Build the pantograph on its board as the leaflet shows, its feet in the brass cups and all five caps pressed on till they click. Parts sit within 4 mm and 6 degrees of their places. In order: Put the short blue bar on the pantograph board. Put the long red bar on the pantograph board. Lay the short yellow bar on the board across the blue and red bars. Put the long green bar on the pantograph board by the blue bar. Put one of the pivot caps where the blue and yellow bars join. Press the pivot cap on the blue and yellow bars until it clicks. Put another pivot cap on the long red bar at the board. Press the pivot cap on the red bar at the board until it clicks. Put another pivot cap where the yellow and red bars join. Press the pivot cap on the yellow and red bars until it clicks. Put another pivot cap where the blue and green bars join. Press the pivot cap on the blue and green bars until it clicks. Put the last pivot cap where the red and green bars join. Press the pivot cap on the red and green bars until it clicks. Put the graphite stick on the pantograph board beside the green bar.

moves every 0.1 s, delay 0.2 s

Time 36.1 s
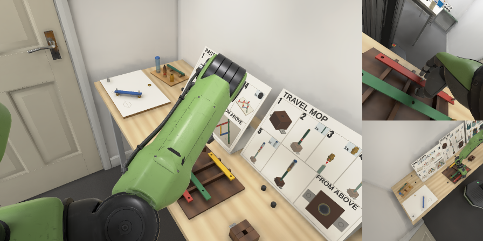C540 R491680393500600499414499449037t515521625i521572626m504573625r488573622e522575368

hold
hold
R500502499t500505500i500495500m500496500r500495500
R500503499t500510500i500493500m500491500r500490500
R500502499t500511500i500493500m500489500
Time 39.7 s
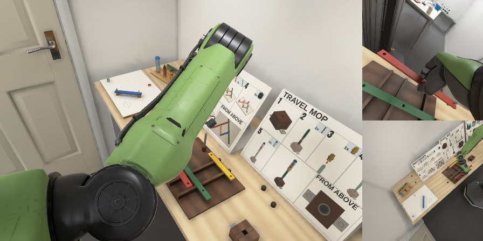C540 R491662392500600499414499449014t515532624i521561625m504561625r487560622e522556368

R500479499e500481500
R500473499e501477499
R500472499e501476499
R501474500e500477500
R501478499e499478500
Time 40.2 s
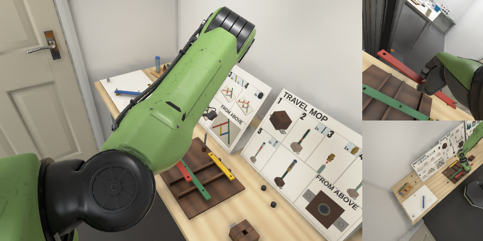C540 R491652392499600498414498449014t515532624i521561625m504561625r487560622e523545368

R501478499e499478501
R500476499e500478500
R500476499e500477500
R500477499r501497499e500478500
R500479499e499479501
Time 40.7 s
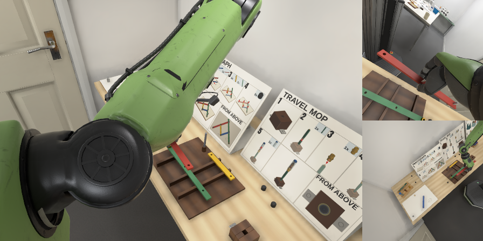C540 R491639393499600498414498449014t515532624i521561625m504561625r487560622e523533368

R500485499e499482501
R500493499
R500498500
hold
hold
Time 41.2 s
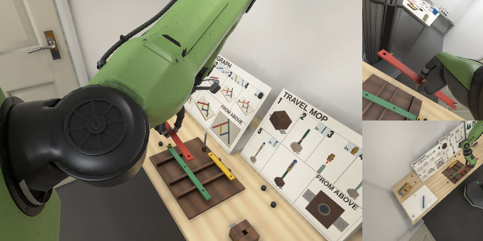C540 R491632392500600499414499449014t515532624i521561625m504561625r488559622e523526368

hold
R501500500500504499500
R502502500500507499500
R503502499500507500500
R503502500501506500500
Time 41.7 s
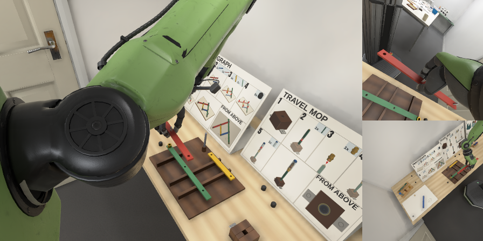C540 R491632392500600498412499453014t515532624i521561625m504561625r488559622e524527368

R503502500501507500500
R502503500500508500500
R503504500500509500500
R503505501500510500500
R504505501500512500500
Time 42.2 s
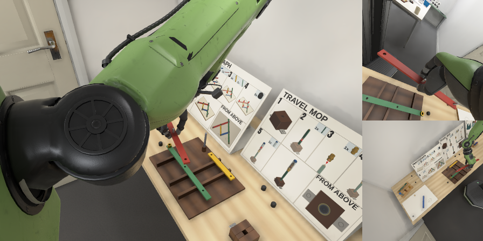C540 R493634393500600499406500465014t515532624i521561625m504561625r488559622e529528365

R504506501500513500500
R504506501500512500500
R503506500500510500500
R503507500500511500500
R504508500500513500500
